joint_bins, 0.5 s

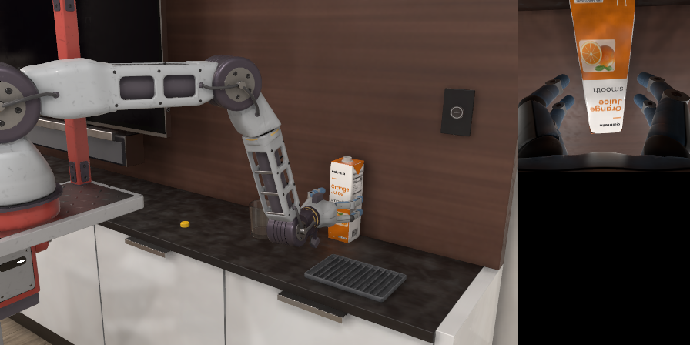R joints -65 83 80 -26 -75 -83, 524 772 116, 0 100 0, -100 0 0, 98, tips 18 -57 146, 18 57 146, -18 57 146, -18 -57 146. Torso joints 402. Base. Camera 1153 -430 572, -58 77 -27, 80 60 0

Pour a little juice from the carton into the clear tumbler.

125 134 108 129 141 133 198 128 128 128 128 128 128 128 128 128 128 128 128 128 128 128 128
